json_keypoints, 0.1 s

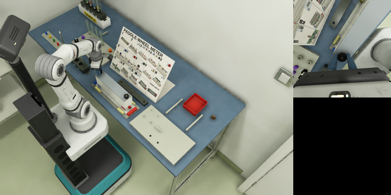R 304 116 121, 0 -1 -100, -77 -64 0, 29. Base. Camera -207 -819 1356, 39 40 -83, 72 -69 0
{"arm": {"points": [304.2, 117.1, 240.6, 323.3, 132.0, 120.6, 285.6, 101.0, 120.6]}, "base": [0.0, 0.0, 0.000]}

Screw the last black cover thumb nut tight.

{"arm": {"points": [305.2, 117.9, 240.5, 325.1, 121.3, 120.4, 285.2, 113.2, 120.5]}, "base": [0.1, 0.1, 0.000]}
